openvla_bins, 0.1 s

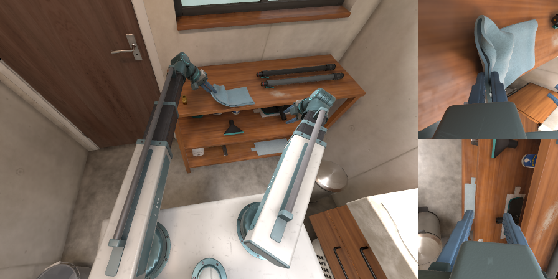R 394 -114 856, -6 13 99, -14 -98 12, 44. L 21 -254 910, 62 34 71, 77 -43 -46, 8. Camera 1558, 0 -53 -85

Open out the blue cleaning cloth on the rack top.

128 128 128 128 128 128 141 121 130 130 126 122 131 24
